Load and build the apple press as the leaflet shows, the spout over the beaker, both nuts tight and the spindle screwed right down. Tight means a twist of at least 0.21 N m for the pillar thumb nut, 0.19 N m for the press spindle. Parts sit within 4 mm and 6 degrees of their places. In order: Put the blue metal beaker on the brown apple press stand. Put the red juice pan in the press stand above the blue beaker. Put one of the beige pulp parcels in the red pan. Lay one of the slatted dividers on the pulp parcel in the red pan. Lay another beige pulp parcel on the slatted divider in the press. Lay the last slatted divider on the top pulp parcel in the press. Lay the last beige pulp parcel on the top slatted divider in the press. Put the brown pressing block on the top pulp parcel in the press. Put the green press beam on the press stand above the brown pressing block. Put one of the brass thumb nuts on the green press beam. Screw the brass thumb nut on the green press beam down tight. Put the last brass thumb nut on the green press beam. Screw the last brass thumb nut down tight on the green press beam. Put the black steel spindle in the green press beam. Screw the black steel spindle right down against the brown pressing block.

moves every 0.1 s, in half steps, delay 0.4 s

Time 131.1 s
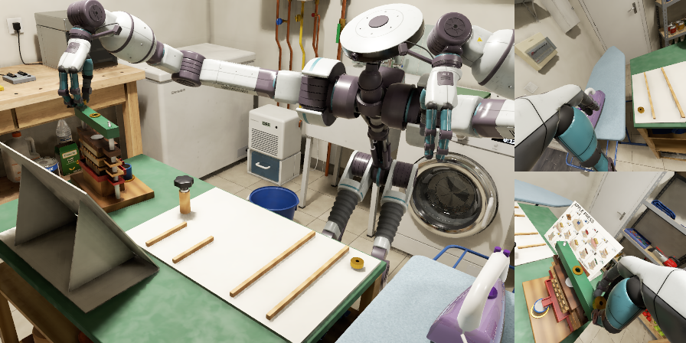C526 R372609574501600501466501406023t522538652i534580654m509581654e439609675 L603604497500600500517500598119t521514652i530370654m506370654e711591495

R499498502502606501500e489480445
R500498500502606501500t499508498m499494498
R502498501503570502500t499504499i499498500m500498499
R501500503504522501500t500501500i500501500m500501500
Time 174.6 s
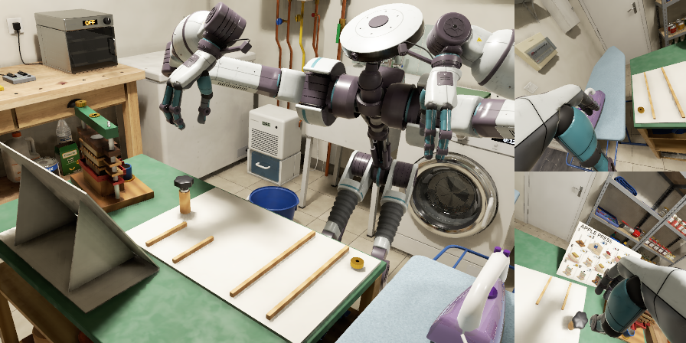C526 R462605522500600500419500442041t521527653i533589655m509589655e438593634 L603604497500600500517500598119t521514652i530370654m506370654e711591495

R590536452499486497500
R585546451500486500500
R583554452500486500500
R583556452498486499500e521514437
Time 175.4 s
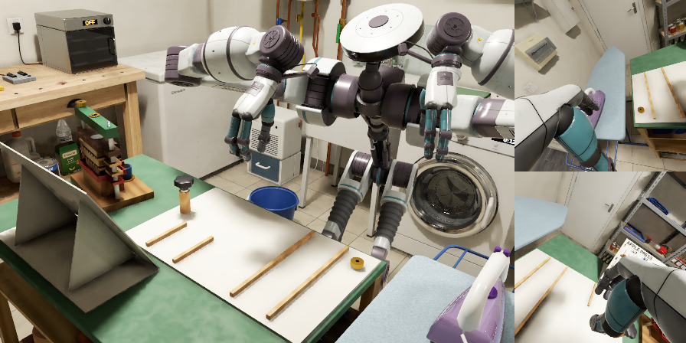C526 R502616500499600501433500426041t521527653i533589655m509589655e445591603 L603604497500600500517500598119t521514652i530370654m506370654e711591495

R584554453500484500500e539516430
R582554456498486499500e537522438
R579558457498486499500e539530437
R579560457498486499500e540530440
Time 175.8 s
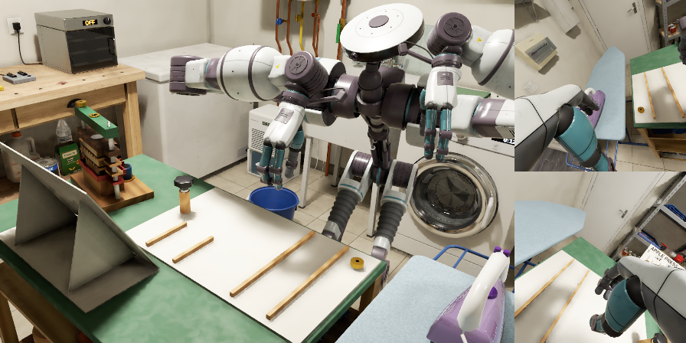C526 R520629490500600500441500419041t521527653i533589655m509589655e451595588 L603604497500600500517500598119t521514652i530370654m506370654e711591495

R580558455498486499500e544528441
R579556457498484499500e548526443
R577552460498484499500e542524451
R564548466498488499500
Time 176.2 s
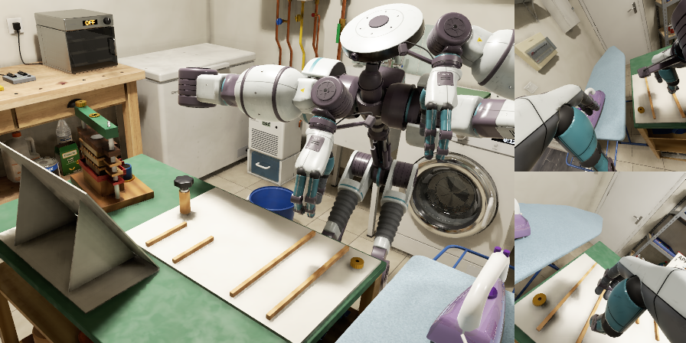C526 R538641480500600501450501413041t521527653i533589655m509589655e460599573 L603604497500600500517500598119t521514652i530370654m506370654e711591495

R551544471498492499500
R529540481
R513536492
R503520499
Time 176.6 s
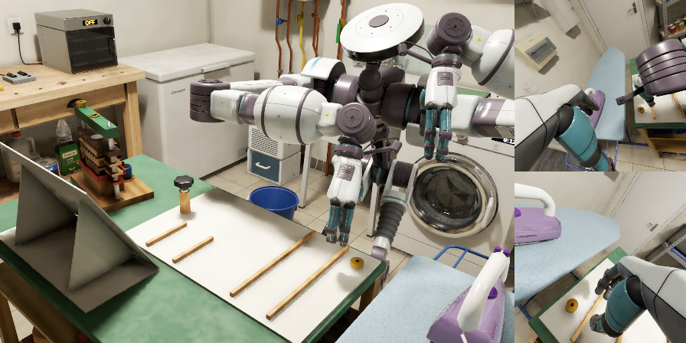C526 R555653470500600501461501408041t521527653i533589655m509589655e470605560 L603604497500600500517500598119t521514652i530370654m506370654e711591495

hold
hold
hold
R502512504
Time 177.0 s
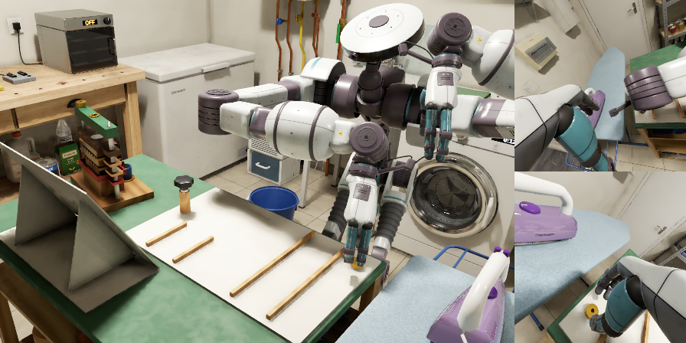C526 R563662466500600501464501407041t521527653i533589655m509589655e475610555 L603604496500600500517500598119t521514652i530370654m506370654e711591495

R506522509499498502500
R504526508e500504500
R501520503t500503500i500497500m500498500e500504500
R500512500t500506500i500494500m500494500
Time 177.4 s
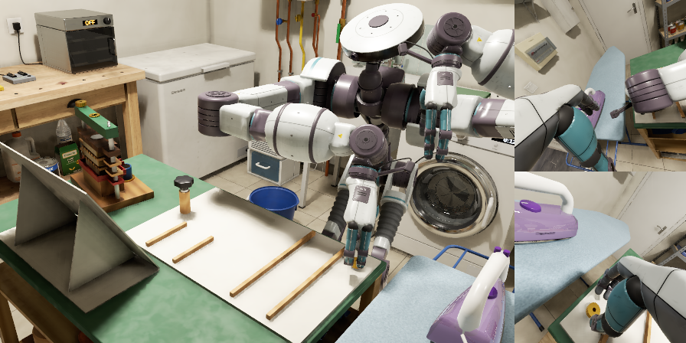C526 R563663466500600500464500407041t521527653i533589655m509589655e475611555 L603604497500600500517500598119t521514652i530370654m506370654e711591495

R500510500t500509500i500491500m500491500
Rt500511500i500490500m500490500
Rt500511500i500489500m500489500
Rt500501499i500498499m500499499
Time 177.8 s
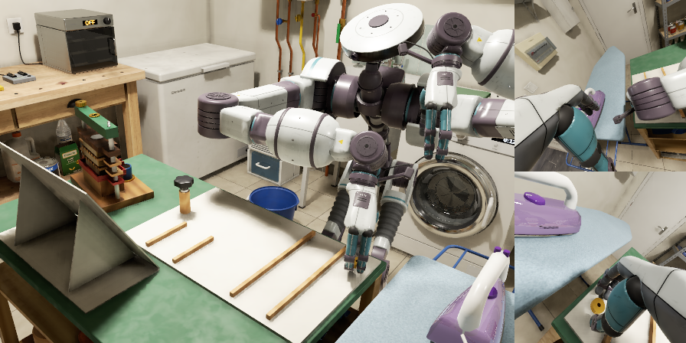C526 R564668467500600500465500406038t521528653i533587655m509587655e475613555 L603604497500600500517500598119t521514652i530370654m506370654e711591495

Rt501507497i499497498m500498498
Rt502514495i499494497m500495496
Rt502519495i499492498m500493497
R500498500
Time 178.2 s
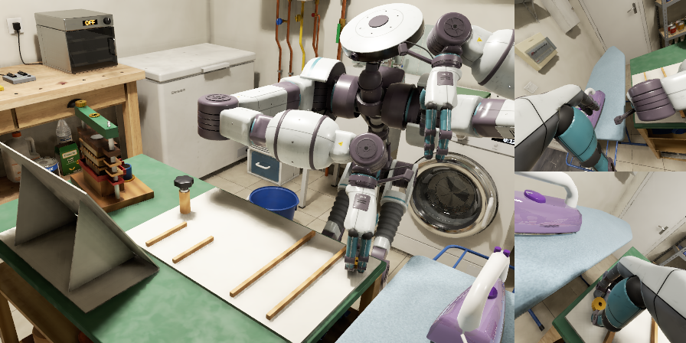C526 R564668467500600500465500406023t521535654i534579656m509578656e475614555 L603604497500600500517500598119t521514652i530370654m506370654e711591495

R499482502i498491497m500492497
R491464503
R469456513
R445456521e458476542
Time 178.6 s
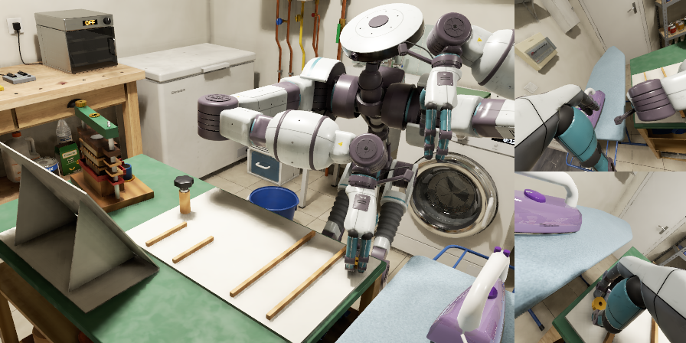C526 R564669467500600500465500406022t521536653i534579655m509578654e475614555 L603604497500600500517500598119t521514652i530370654m506370654e711591495

R423458528501492498500e438476564
R413456533501484498500e432482577
R405456538500480500500e424492591
R405458542500480500500e428494596
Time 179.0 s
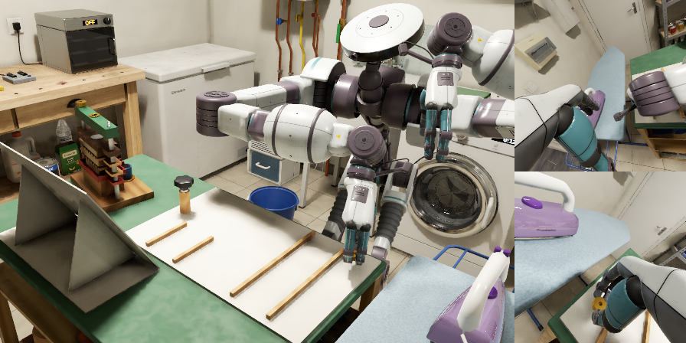C526 R561663468499600500465499406021t521537653i534578654m509578654e473611557 L603604496500600500517500598119t521514652i530370654m506370654e711591495

R405462542503482499500e437496595
R404462539503486499500e446494591
R405462538500486500500e452492593
R404462539500486500500e457496594
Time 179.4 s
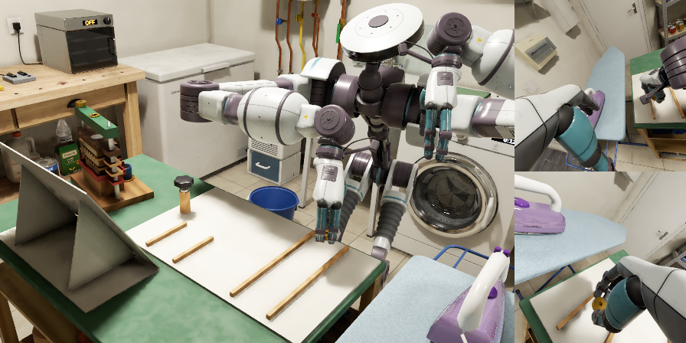C526 R543653475500600499474499403021t521537653i534578654m509578654e458607573 L603604497500600500517500598119t521514652i530370654m506370654e711591495

R403462541501486498500e460498596
R402464543501486498500
R403460541500486500500
R405462538502486501500t503517495m499492497
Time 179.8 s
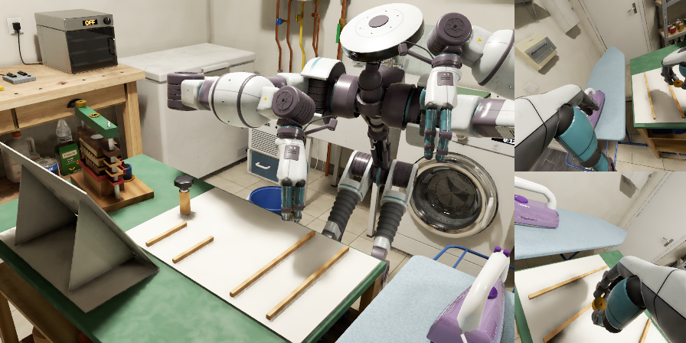C526 R520644486499600499488499401021t521537653i534578654m509578654e444606599 L603604496500600500517500598119t521514652i530370654m506370654e712591495

R405460538503486499500e483500573
R405460538501486498500e487496570
R405460538500486500500e489502563
R405462538500486500500e493500553
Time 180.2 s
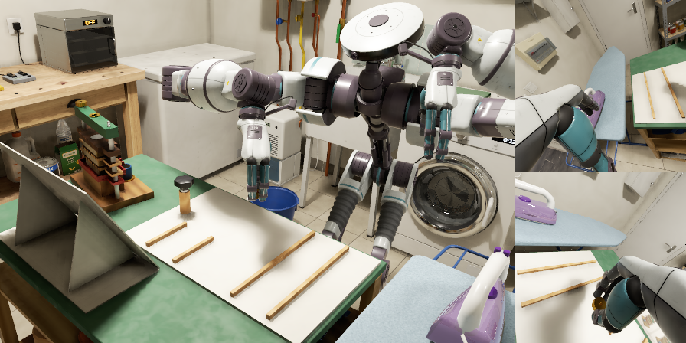C526 R501637494500600499497499400021t521537653i534578654m509578654e439607614 L603604497500600500517500598119t521514652i530370654m506370654e712591495

R403464536502486501500e495500547
R403462536500486500500e497500541
R404464539501486498500e497500537
R403462541502486501500e499498531
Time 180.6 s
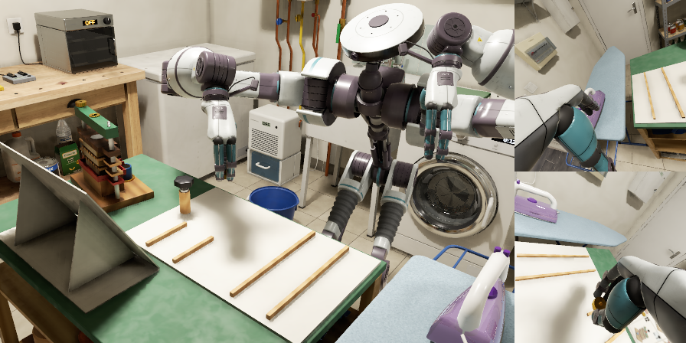C526 R481628502500600499508499400021t521537653i534579654m509578654e436607630 L603604497500600500517500598119t521514652i530370654m506370654e711591495

R404462539502486501500e498494528
R404462539500486500500
R406462540502486501500
R406460540502484501500
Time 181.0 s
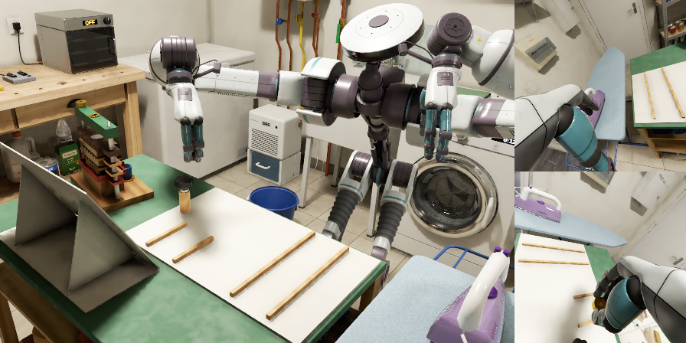C526 R460620511500600500519500402021t521537653i534579654m509578654e435607640 L603604497500600500517500598119t521514652i530370654m506370654e711591495

R407460539502482501500
R407464539502480501500e503482488
R409468535502480501500
R416472533502484501500
